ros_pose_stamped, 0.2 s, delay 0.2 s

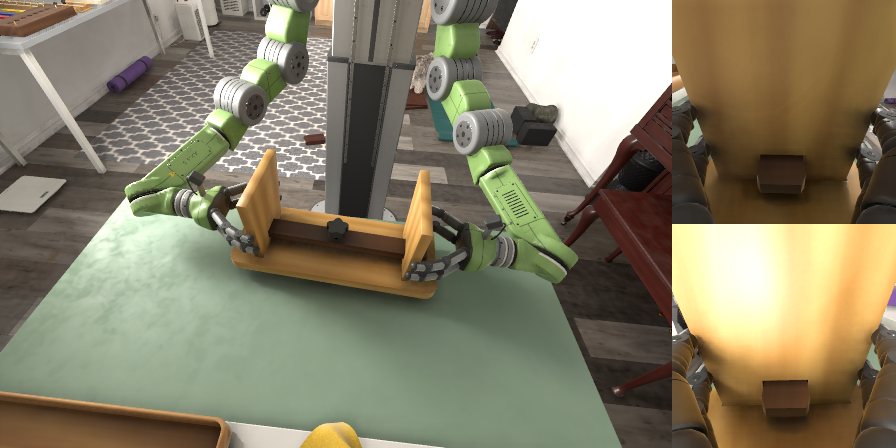R 550 -151 107, 1 100 0, 100 -1 0, 126, tips 18 -78 143, 18 79 143, -18 75 145, -18 -74 146. L 552 153 106, 0 -100 0, -100 0 0, 126, tips 18 78 143, 18 -78 143, -18 -74 145, -18 74 146. Base. Camera 961 48 572, -67 -8 -74, -16 99 4
right_pose: {position: {x: 0.5496, y: -0.1514, z: 0.1069}, orientation: {x: -0.501, y: -0.498, z: -0.501, w: 0.499}}
right_gripper: {position: 0.1261}
right_thumb: {thumb_x: 0.0183, thumb_y: -0.0780, thumb_z: 0.1435}
right_index: {index_x: 0.0184, index_y: 0.0789, index_z: 0.1433}
right_middle: {middle_x: -0.0184, middle_y: 0.0746, middle_z: 0.1454}
right_ring: {ring_x: -0.0184, ring_y: -0.0736, ring_z: 0.1457}
left_pose: {position: {x: 0.5515, y: 0.1532, z: 0.1063}, orientation: {x: 0.501, y: -0.499, z: 0.500, w: 0.500}}
left_gripper: {position: 0.1261}
left_thumb: {thumb_x: 0.0180, thumb_y: 0.0779, thumb_z: 0.1434}
left_index: {index_x: 0.0184, index_y: -0.0784, index_z: 0.1434}
left_middle: {middle_x: -0.0184, middle_y: -0.0741, middle_z: 0.1453}
left_ring: {ring_x: -0.0184, ring_y: 0.0737, ring_z: 0.1456}
base: {forward: 0.0000, left: 0.0000, turn_left: 0.000}

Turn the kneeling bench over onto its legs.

right_pose: {position: {x: 0.5497, y: -0.1502, z: 0.1255}, orientation: {x: -0.477, y: -0.521, z: -0.525, w: 0.475}}
right_gripper: {position: 0.1253}
right_thumb: {thumb_x: 0.0183, thumb_y: -0.0434, thumb_z: 0.1506}
right_index: {index_x: 0.0184, index_y: 0.0237, index_z: 0.1504}
right_middle: {middle_x: -0.0184, middle_y: 0.0205, middle_z: 0.1504}
right_ring: {ring_x: -0.0184, ring_y: -0.0167, ring_z: 0.1497}
left_pose: {position: {x: 0.5523, y: 0.1515, z: 0.1242}, orientation: {x: 0.475, y: -0.522, z: 0.524, w: 0.476}}
left_gripper: {position: 0.1251}
left_thumb: {thumb_x: 0.0187, thumb_y: 0.0429, thumb_z: 0.1504}
left_index: {index_x: 0.0184, index_y: -0.0226, index_z: 0.1495}
left_middle: {middle_x: -0.0184, middle_y: -0.0241, middle_z: 0.1503}
left_ring: {ring_x: -0.0184, ring_y: 0.0217, ring_z: 0.1506}
base: {forward: 0.0000, left: 0.0001, turn_left: 0.000}
